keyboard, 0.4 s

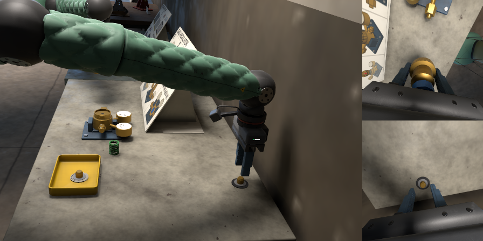R 195 479 786, 0 100 0, -14 0 99, 40. L -258 395 1247, 0 100 0, -98 0 -20, 59. Camera 534, 3 42 91, 100 -8 0

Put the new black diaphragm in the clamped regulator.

R> f7 w1 z3 L> x14
